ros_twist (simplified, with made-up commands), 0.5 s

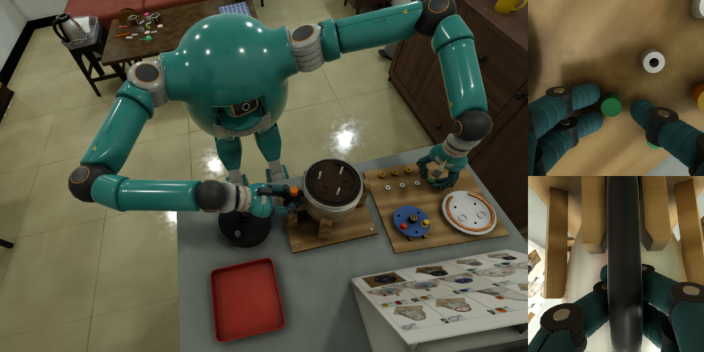R 484 98 131, 1 84 -54, -100 1 0, 0, tips 0 14 137, 12 -3 141, -12 -6 141. L 454 525 25, 0 1 -100, -84 -55 0, 21, tips 0 19 145, 12 -20 146, -12 -17 146. Base. Camera 798 20 784, -54 1 -84, 19 97 -11

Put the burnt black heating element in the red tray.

right_twist: {linear: {x: 0.000, y: 0.000, z: 0.000}, angular: {x: 0.00, y: 0.00, z: 0.00}}
right_gripper: {position: 0.000}
right_thumb: {thumb_x: 0.000, thumb_y: 0.000, thumb_z: 0.000}
right_index: {index_x: 0.000, index_y: 0.000, index_z: 0.000}
right_middle: {middle_x: 0.000, middle_y: 0.000, middle_z: 0.000}
left_twist: {linear: {x: 0.000, y: 0.001, z: 0.039}, angular: {x: 0.00, y: 0.00, z: 0.00}}
left_gripper: {position: 0.022}
left_thumb: {thumb_x: 0.000, thumb_y: -0.008, thumb_z: -0.002}
left_index: {index_x: 0.000, index_y: 0.000, index_z: 0.000}
left_middle: {middle_x: 0.000, middle_y: 0.000, middle_z: 0.000}
cmd_vel: {linear: {x: 0.000, y: 0.000}, angular: {z: 0.000}}
